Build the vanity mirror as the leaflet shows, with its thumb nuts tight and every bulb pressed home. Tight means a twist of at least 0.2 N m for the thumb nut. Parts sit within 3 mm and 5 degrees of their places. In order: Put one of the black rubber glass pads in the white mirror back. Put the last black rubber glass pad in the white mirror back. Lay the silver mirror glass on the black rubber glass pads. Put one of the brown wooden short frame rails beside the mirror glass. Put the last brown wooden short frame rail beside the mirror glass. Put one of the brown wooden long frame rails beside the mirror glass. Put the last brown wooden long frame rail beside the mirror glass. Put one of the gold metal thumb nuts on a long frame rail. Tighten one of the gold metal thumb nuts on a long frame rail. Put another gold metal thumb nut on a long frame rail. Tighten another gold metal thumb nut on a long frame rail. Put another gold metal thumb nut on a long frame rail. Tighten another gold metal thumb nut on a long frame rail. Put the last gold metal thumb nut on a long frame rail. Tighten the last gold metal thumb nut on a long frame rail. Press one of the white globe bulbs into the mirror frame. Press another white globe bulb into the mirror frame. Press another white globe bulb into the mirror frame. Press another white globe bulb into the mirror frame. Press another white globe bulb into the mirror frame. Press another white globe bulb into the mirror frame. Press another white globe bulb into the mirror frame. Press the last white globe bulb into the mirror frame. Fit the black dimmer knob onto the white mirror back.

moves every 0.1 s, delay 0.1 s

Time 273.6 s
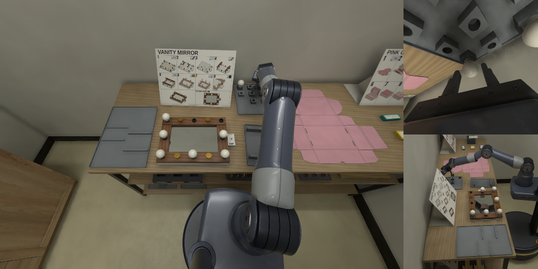C558 R592671450529577557411500545050e560592339

R502506504
R501502501
hold
R500499499500500500460
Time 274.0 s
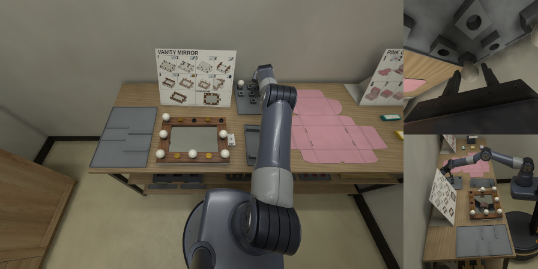C558 R593674452529577557411500545050e560598341

R500499499500500500460
R500499499501500500460
R500499499501500500490
R500499499500500500490
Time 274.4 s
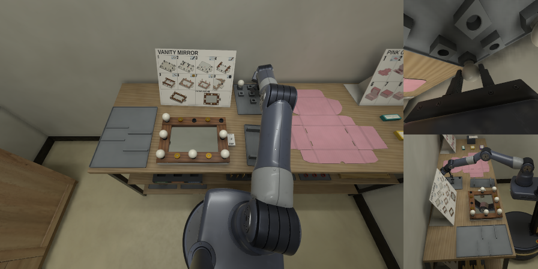C558 R593674452529576558411500545038e560598341

R500499499500500500490
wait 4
R501490499
R500479498
R499468496
